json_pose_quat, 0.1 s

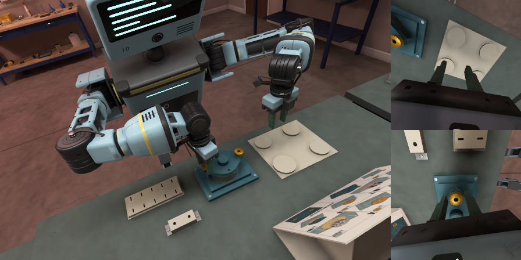R 444 10 106, 0 0 -100, -98 -21 0, 40. L 432 303 153, 0 0 -100, -16 99 0, 44. Base. Camera 883 -105 676, -72 18 -67, 37 91 -16
{"right": {"position": [0.444, 0.010, 0.106], "rotation": [0.001, 0.777, -0.630, -0.001], "gripper": 0.040}, "left": {"position": [0.432, 0.303, 0.153], "rotation": [0.000, -0.079, 0.997, 0.002], "gripper": 0.044}, "base": [0.000, 0.000, 0.000]}

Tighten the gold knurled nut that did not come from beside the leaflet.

{"right": {"rotation": [0.001, 0.782, -0.623, -0.001], "gripper": 0.046}}
